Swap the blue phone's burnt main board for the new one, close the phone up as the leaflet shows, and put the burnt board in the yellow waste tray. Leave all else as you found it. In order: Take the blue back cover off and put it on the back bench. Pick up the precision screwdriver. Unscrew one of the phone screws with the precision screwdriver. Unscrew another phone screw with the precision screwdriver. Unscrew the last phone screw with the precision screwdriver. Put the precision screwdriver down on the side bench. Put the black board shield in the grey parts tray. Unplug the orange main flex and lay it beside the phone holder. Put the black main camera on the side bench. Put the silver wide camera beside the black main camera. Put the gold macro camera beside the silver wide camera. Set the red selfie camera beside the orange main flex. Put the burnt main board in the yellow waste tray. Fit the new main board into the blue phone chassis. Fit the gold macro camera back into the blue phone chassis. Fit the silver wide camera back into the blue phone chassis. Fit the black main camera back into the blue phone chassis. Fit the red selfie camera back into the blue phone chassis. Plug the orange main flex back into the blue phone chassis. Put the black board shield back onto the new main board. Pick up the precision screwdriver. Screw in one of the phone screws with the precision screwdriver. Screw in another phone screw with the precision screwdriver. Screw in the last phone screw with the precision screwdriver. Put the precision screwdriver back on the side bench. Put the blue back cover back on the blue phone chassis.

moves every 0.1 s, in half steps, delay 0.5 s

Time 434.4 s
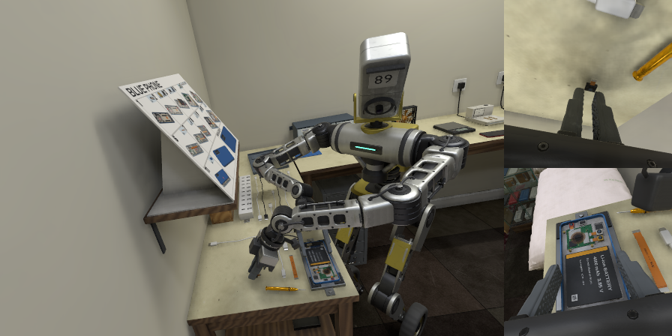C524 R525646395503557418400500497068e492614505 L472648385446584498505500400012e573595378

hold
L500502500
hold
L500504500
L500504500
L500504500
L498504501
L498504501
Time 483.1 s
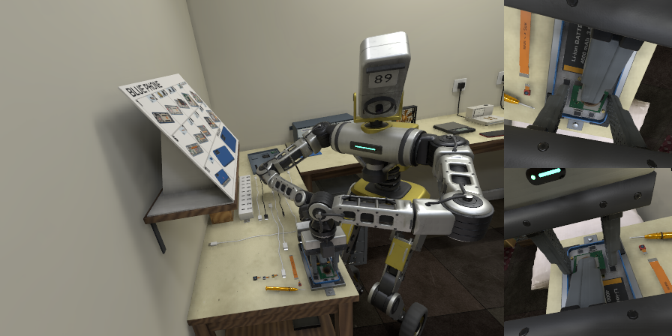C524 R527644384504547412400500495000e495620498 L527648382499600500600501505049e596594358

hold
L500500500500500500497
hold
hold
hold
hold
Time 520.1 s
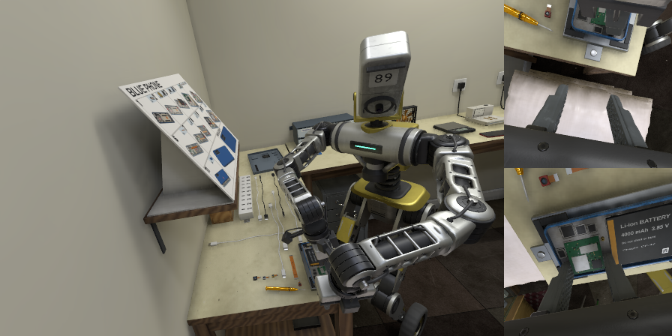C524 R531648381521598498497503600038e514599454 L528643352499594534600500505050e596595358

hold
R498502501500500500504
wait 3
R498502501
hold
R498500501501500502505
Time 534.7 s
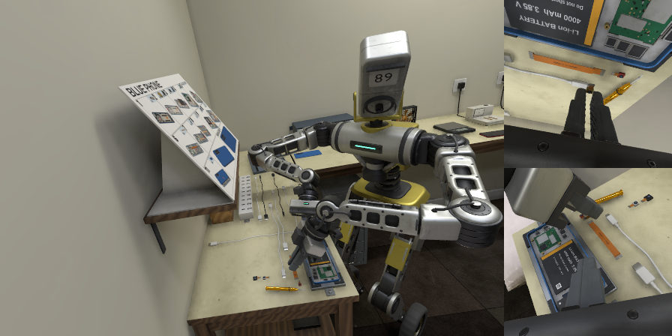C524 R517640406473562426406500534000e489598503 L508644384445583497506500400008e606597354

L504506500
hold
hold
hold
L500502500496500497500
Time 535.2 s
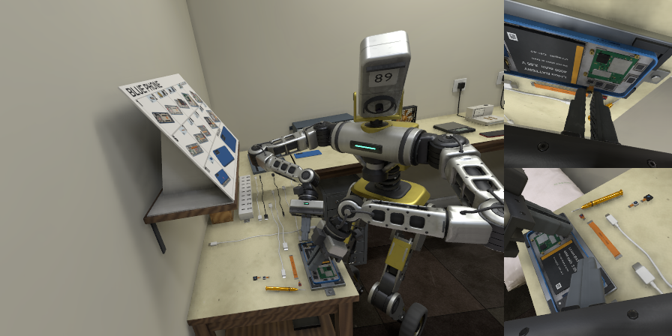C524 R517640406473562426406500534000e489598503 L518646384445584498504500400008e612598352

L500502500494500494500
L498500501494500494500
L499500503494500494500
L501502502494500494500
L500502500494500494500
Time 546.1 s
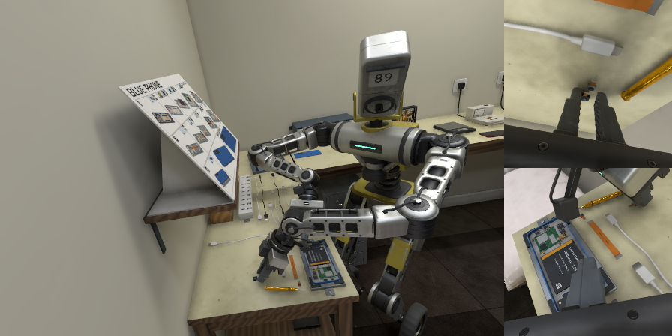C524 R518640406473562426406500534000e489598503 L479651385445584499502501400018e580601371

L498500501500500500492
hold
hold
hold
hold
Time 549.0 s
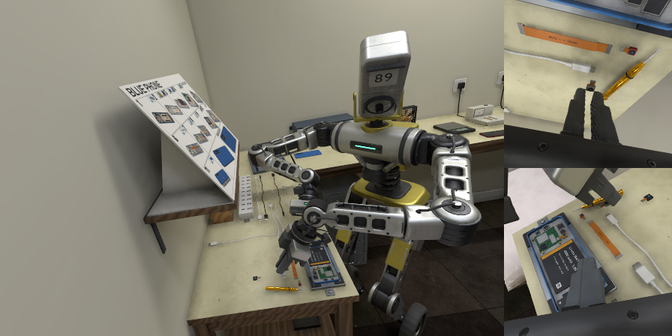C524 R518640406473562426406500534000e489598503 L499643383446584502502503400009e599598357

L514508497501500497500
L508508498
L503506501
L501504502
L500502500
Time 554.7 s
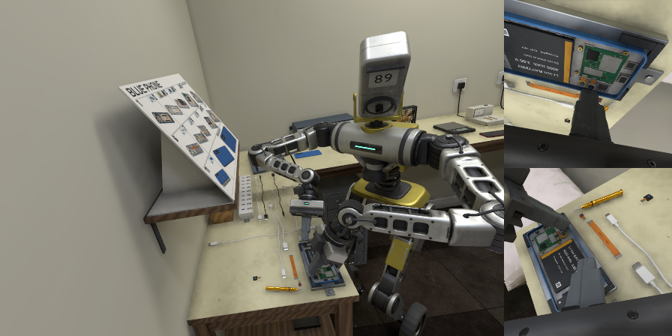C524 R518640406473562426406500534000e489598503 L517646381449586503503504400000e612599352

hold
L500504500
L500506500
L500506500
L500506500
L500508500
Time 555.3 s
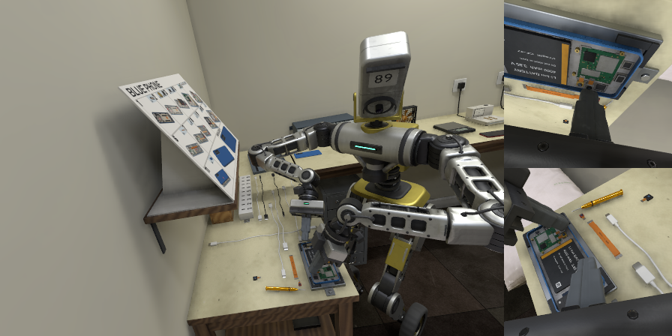C524 R518640406473562426406500534000e489598503 L517646381450586499503500400000e611598352

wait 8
L501498502
L496490502
L471484504
L445484507500500500514
L421490508499500503508
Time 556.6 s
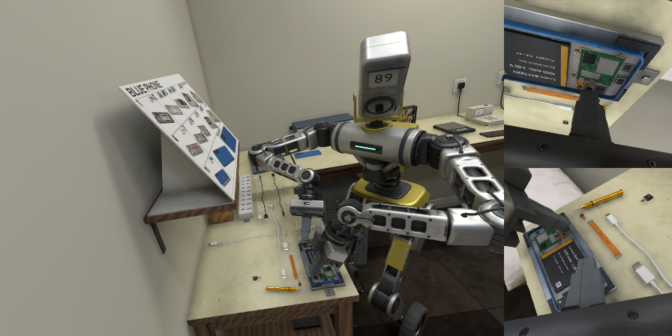C524 R518640406473562426406500534000e489598503 L517647381449586499503500400000e611599352

L407496509499500507506
L401500510499500512500
L402502511499498512505
L408506510499498512500
L417508510498500513500
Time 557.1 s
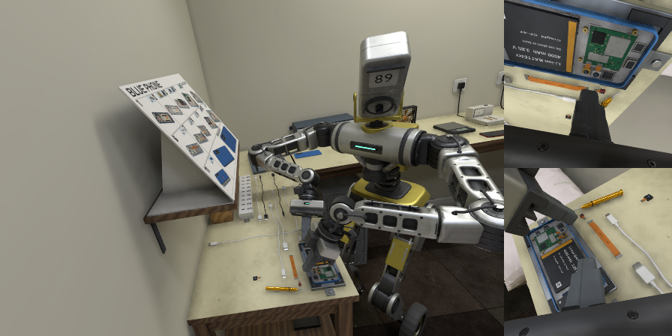C524 R518640406473562426406500534000e489598503 L509644382450586499503501400014e601598356

L438508506498500510500
L454508504499498507500
L467510502
L479514502499500503504
L487512500
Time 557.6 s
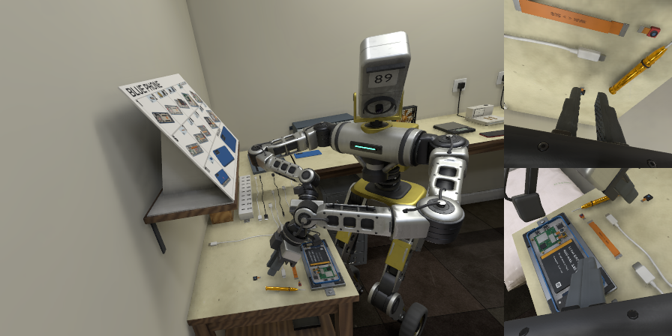C524 R518640406473562426406500534000e489598503 L483645384442581499503500400019e583600368

L493510499500500500500
hold
L500502500
hold
hold
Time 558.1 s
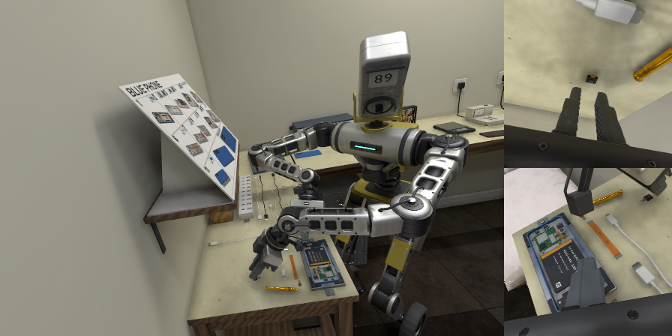C524 R518640406473562426406500534000e489598503 L472648385439579498503500400023e577602375

L500500500500500500503
hold
hold
L500500500500500500494
hold
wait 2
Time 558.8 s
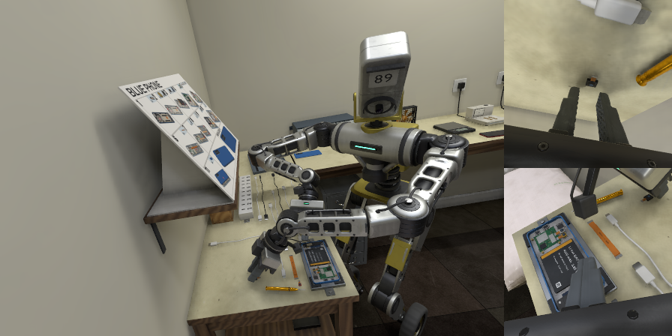C524 R518640406473562426406500534000e489598503 L472649385439579498503500400026e577602375

hold
L498504501
hold
L500504500
L500504500
L500506500
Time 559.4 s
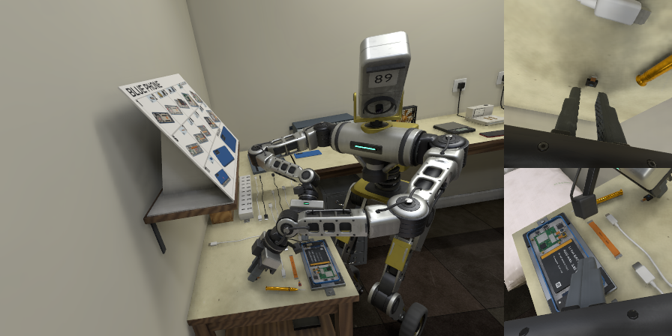C524 R518640406473562426406500534000e489598503 L472649385439579498503500400020e577602375

L500504500
L500502500500498500500
hold
L500500500
hold
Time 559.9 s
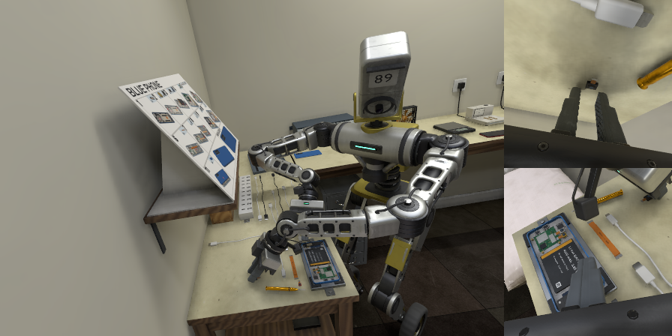C524 R518640406473562426406500534000e489598503 L472650385439579498503500400020e577603375

hold
L502500499501500502503
L504500498501500502496
L502502499500500500500
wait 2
L500500500
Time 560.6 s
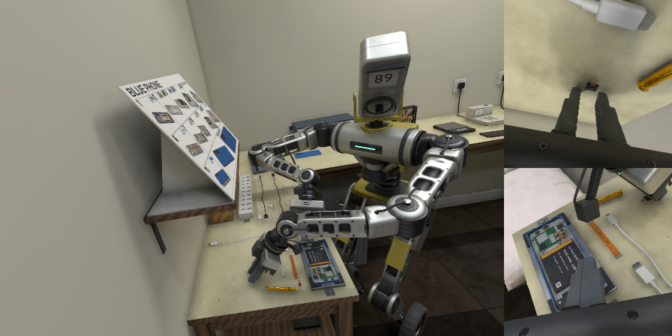C524 R518640406473562426406500534000e489598503 L472650385438579498504500400023e577603375

hold
L500500500500500500496
hold
L500500500500500500497
hold
hold
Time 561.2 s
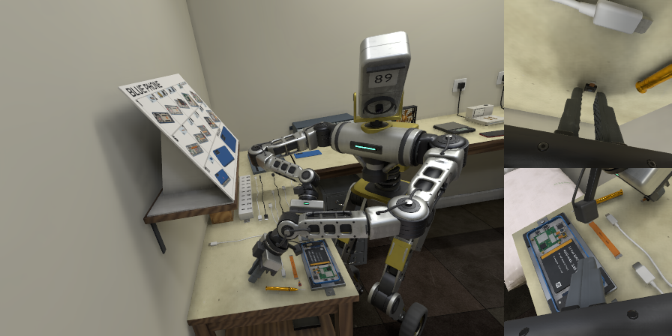C524 R518640406473562426406500534000e489598503 L472650385438579498504500400016e577603375

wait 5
L500492500
L502484499
L516476496
L532472492
L558474485e550484449
L580482485
L593490482504500498500
L594498481506500494500
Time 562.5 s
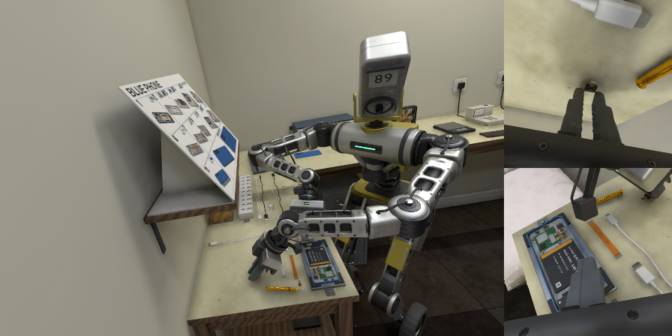C524 R518640406473562426406500534000e489598503 L472648385438579498504500400012e578602373

L594502484508502494500
L593504487506502494500
L578504488506500494500
L556504491506500494500
L537506494
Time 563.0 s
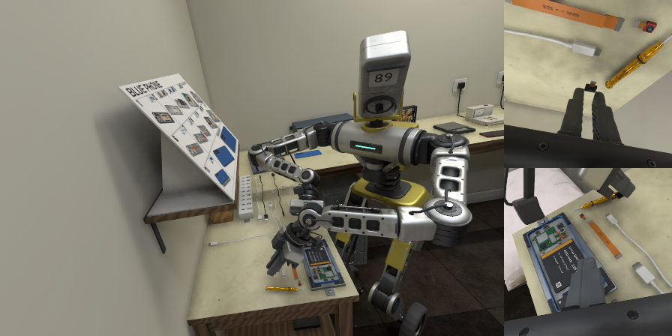C524 R518640406473562426406500534000e489598503 L492643381439579498504501400012e597600358

L527506495
L518508495
L512508498
L506508499
L503504501
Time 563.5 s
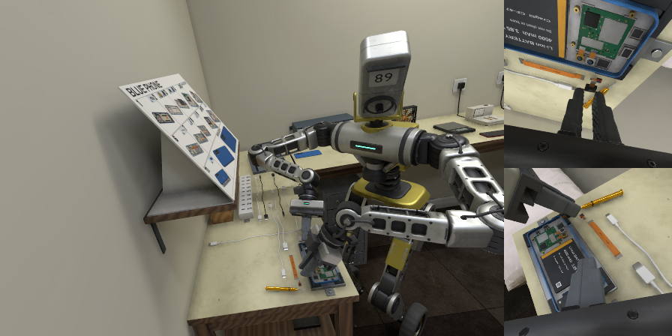C524 R518640406473562426406500534000e489598503 L513643378442581503504507400012e613600352

hold
L500500500
hold
hold
L500502500
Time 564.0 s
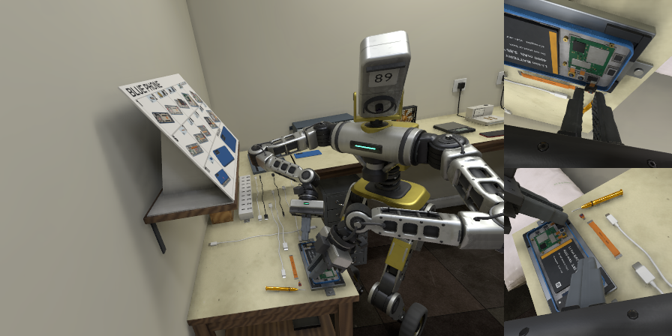C524 R518640406473562426406500534000e489598503 L516645377442582503504507400012e616601351

L500504500
L500506500
L500506500
L498506501
L498504501
hold
L500502500
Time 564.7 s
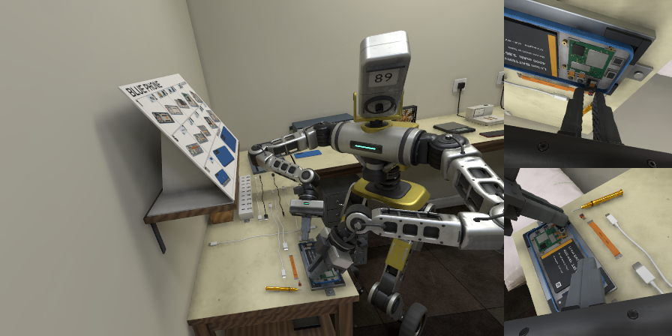C524 R518640406473562426406500534000e489598503 L517646377442582503504507400012e616601351

hold
hold
hold
hold
L499500498
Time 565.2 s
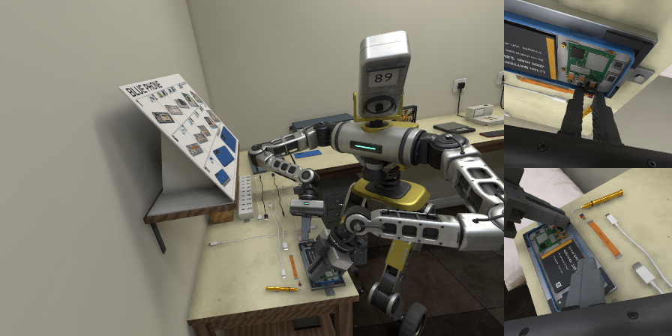C524 R518640406473562426406500534000e489598503 L516647377442582503504507400012e616601351

hold
hold
L500502500
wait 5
L501502497
hold
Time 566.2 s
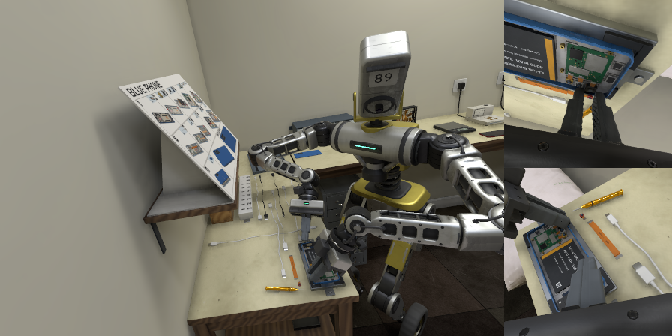C524 R518640406473562426406500534000e489598503 L516647377442581503504507400012e616602351

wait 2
L500502500500500500496
L500500500500500500509
L500500500500500500515
L500500500500500500503
L501500493499500498491
hold
L500498500500500500500
L500494500
L503492501
hold
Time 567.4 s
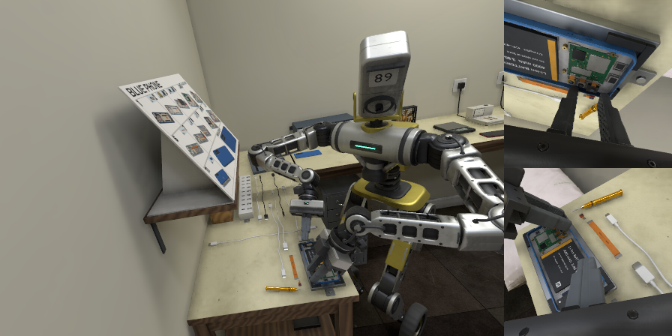C524 R518640406473562426406500534000e489598503 L516647377442581503504507400016e616601351

L503498501
hold
hold
hold
L501500502498500501483
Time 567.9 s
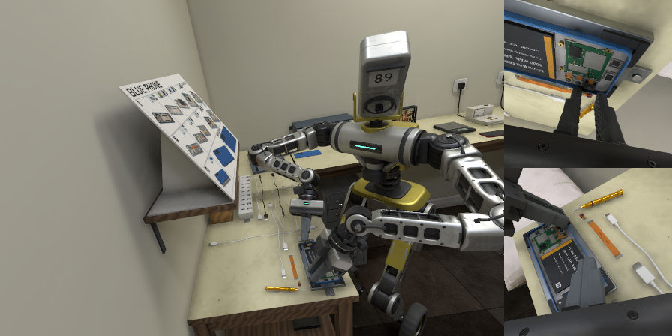C524 R518640406473562426406500534000e489598503 L517646377442582503504507400018e617601351

L501498502496500500500
L502500499495500498500
L500500500493500499500
L501500502494500501500
L501498502496500500500
hold
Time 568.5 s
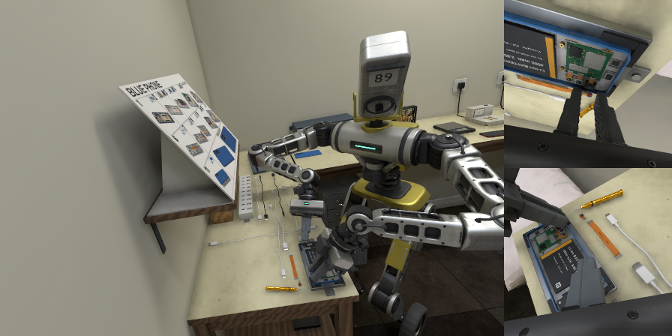C524 R518640406473562426406500534000e489598503 L517646377442582503504506400000e617601351

hold
hold
L500502500
L500504500
L500506500
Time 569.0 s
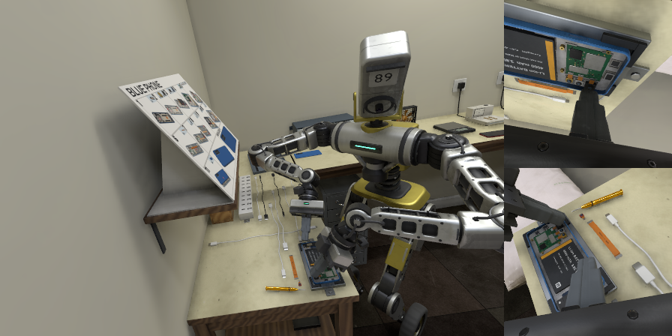C524 R518640406473562426406500534000e489598503 L518646377443582498504501400000e616600351

L500506500
L500506500
L500506500
L500508500
hold
hold
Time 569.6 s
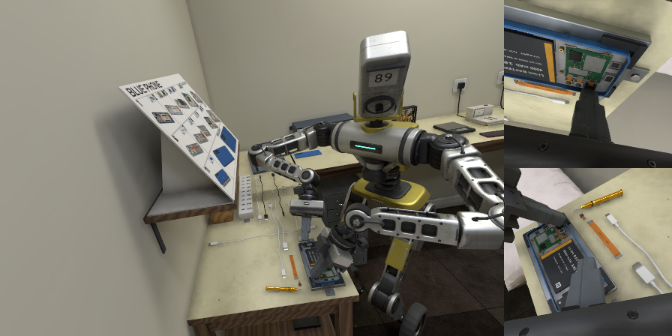C524 R518640406473562426406500534000e489598503 L518647377443582498504501400000e616601351

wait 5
L500498500
L499490498499498498500
L497482499500492496500
L499482498501484488500
L495486496502476483500
L493490495504472482514
L492494498504470482506
L492496498506470481507
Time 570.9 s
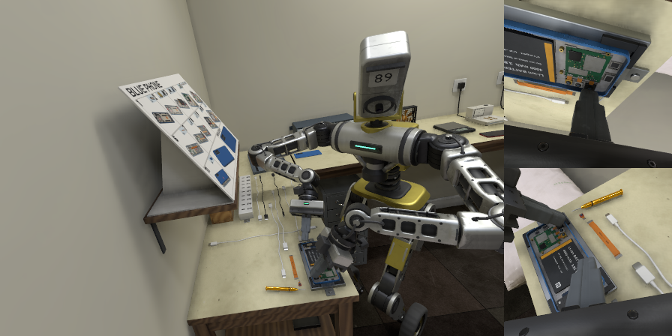C524 R518640406473562426406500534000e489598503 L517645377443582497505500400000e615600351

L493500499509470484500
L491502500511470487505
L491502500511470487500
L493502499513470486500
L493502499514470488500
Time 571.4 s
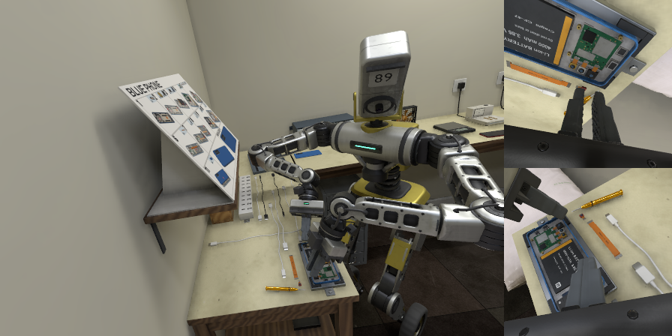C524 R518640406473562426406500534000e489598503 L516642376459590488530501404004e603596355

L493502499512470489505
L493502499512470489500
L493502499514468488500
L493504499513468486500
L491504500511470487500
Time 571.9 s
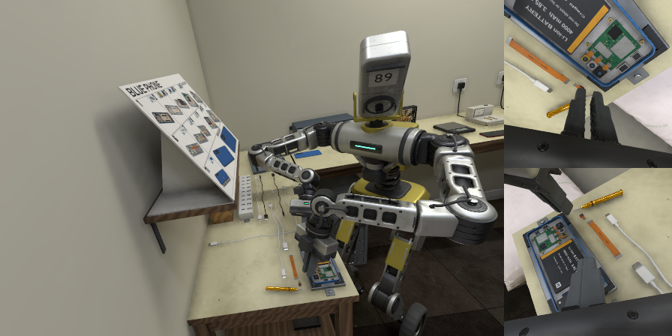C524 R518640406473562426406500534000e489598503 L514643376475596490556506418008e595596359

L491502500512470489500
L494504501514470488505
L494506501514470488500
L494504501511470487497
L492502502511470487500
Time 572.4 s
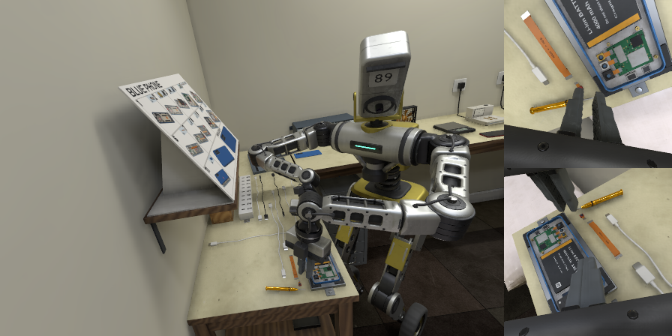C524 R518640406473562426406500534000e489598503 L512644376489599497579507439013e587596364

L492504502512470489500
L495508503514468492500
L495510503513468495500
L493512504512470498500
L493514504513474500500
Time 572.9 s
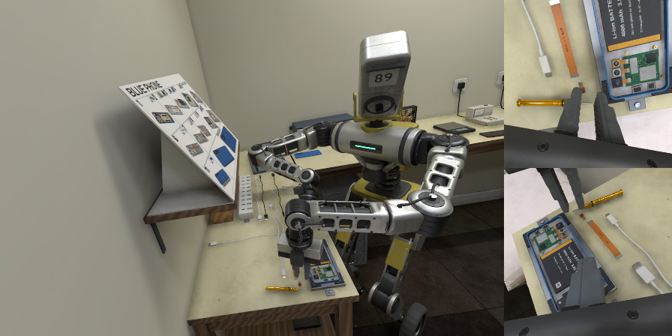C524 R518640406473562426406500534000e489598503 L510644376500600508594503466015e581596370

L495514503511478499500
L496510502506484499500
L498504501503492501500
hold
hold
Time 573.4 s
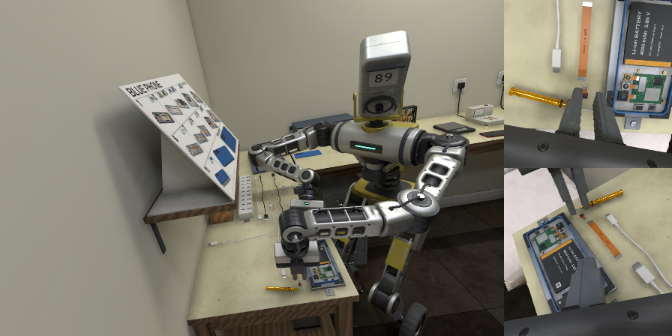C524 R518640406473562426406500534000e489598503 L507647377501597523600500497015e579598372

hold
L500504500
L500508500
L500510500
L500508500
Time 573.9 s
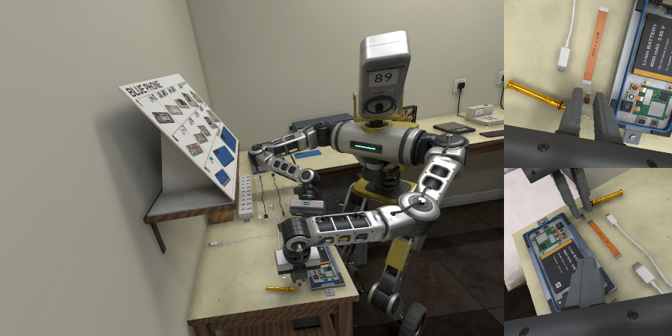C524 R518640406473562426406500534000e489598503 L507649377499597526600500505015e579600372

L500508500e501496497
L500506500
L502502499
hold
hold
hold
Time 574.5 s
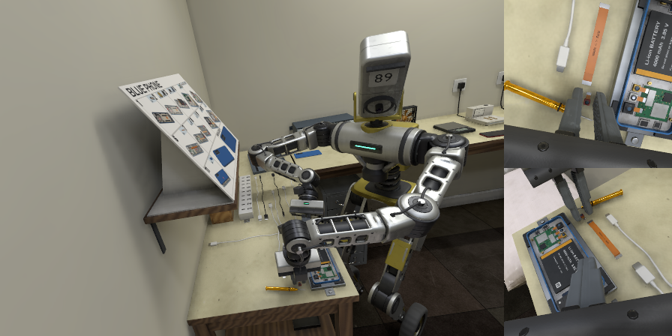C524 R518640406473562426406500534000e489598503 L507651377499597526600500505015e579600372

L500500500500502500503
hold
L498500501500500500493
hold
hold
hold
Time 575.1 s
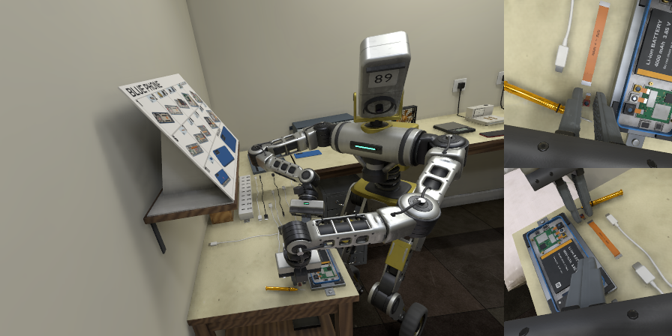C524 R518640406473562426406500534000e489598503 L507651377499597526600500504018e580600371

hold
hold
L500500500500500500503
L500500500500500500503
L500500500500500500495
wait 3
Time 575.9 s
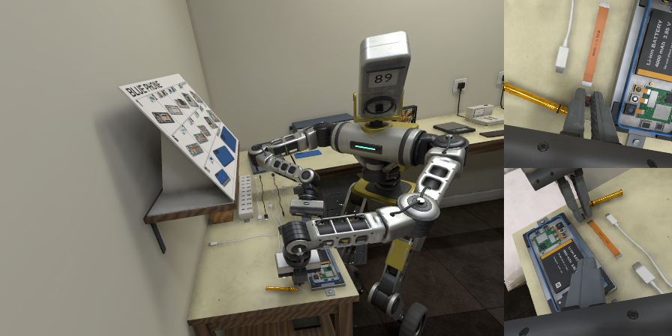C524 R518640406473562426406500534000e489598503 L507651377499597526600500504009e579600372

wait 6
L500494500
L504486498
L521472498
L541462496503500501500
L563472496505500504500
L580488498508500507500
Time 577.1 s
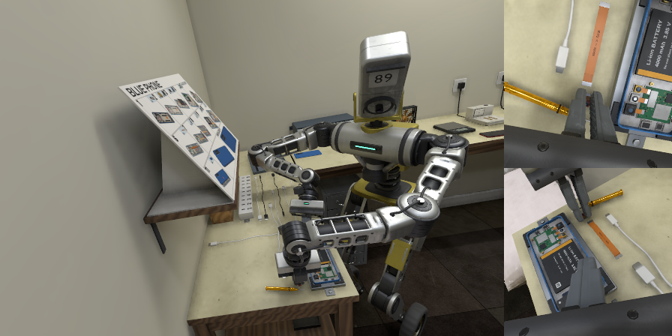C524 R518640406473562426406500534000e489598503 L507651377499597526600500504007e579600372

L577498500509498509500
L561502499508498507500
L538508500506500503500
L521512500
L509510500
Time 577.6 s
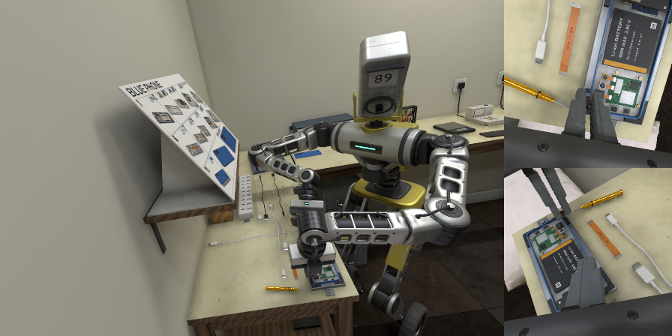C524 R518640406473562426406500534000e489598503 L523644377495596529600504505007e594601360

L504508498
L501506497
hold
hold
hold
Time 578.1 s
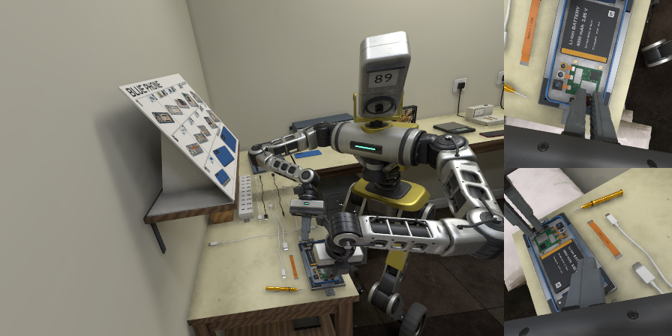C524 R518640406473562426406500534000e489598503 L530646377492594532600507505007e606605355

hold
L498502501
hold
L501502502
L501502502
L500504500
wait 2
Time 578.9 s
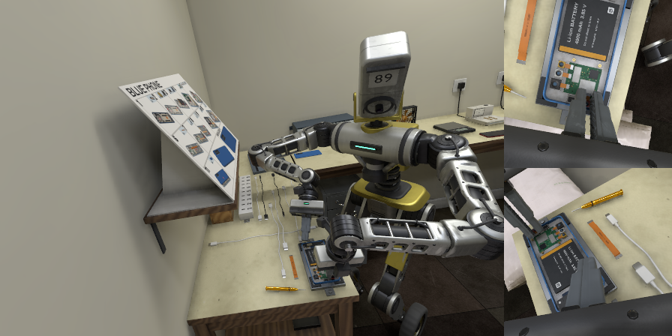C524 R518640406473562426406500534000e489598503 L530647377492594532600506505007e606605355

hold
hold
hold
L502500499
hold
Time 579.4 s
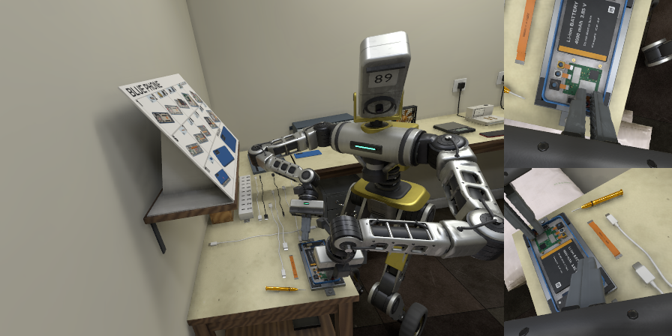C524 R518640406473562426406500534000e489598503 L530648377492594532600506505007e606605355

hold
hold
hold
L500502500
L499502498
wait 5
L500502500
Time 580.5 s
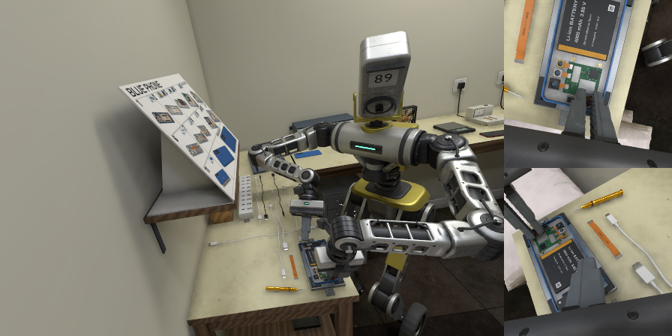C524 R518640406473562426406500534000e489598503 L530648376492594532600507505007e606606355

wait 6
L500502500500500500505
hold
L502500499500500500497
hold
L500498500500500500503
hold
L500496500
L500494500
L500492500
